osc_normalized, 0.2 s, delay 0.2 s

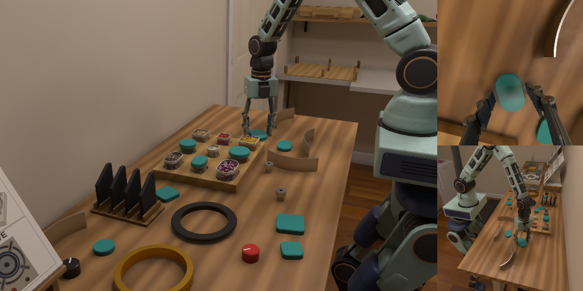R 462 -150 23, 0 0 -100, -84 -54 0, 67. Base. Camera 149 1008 496, 33 -85 -41, -93 -37 0

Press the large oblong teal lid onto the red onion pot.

[-0.001, 0.003, -0.001, 0.000, 0.000, 0.000, 0.61, 0.000, 0.000, 0.000]
